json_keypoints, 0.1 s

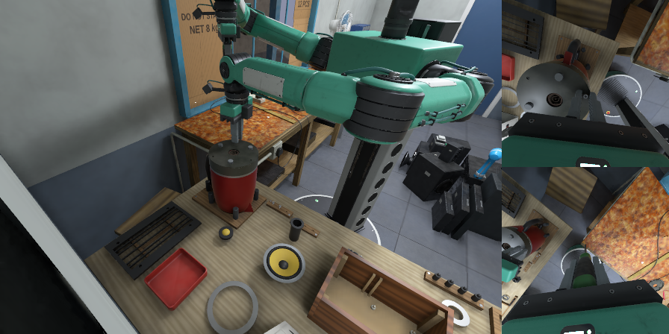R 499 -296 401, 0 0 -100, -26 -97 0, 29. L 571 -59 235, 0 0 -100, -83 -56 0, 15. Base. Camera 837 516 602, -39 -69 -61, -88 46 4
{"right": {"points": [499.1, -295.8, 521.3, 505.0, -272.6, 401.2, 492.5, -319.9, 401.5]}, "left": {"points": [570.5, -59.1, 354.8, 556.2, -68.4, 234.8, 585.3, -49.0, 234.9]}, "base": [0.0, 0.0, 0.000]}

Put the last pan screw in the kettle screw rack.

{"right": {"points": [499.0, -295.6, 521.7, 501.3, -286.4, 401.7, 496.1, -305.7, 401.7]}, "left": {"points": [570.5, -57.5, 354.8, 562.7, -63.5, 234.8, 579.4, -52.4, 234.8]}}
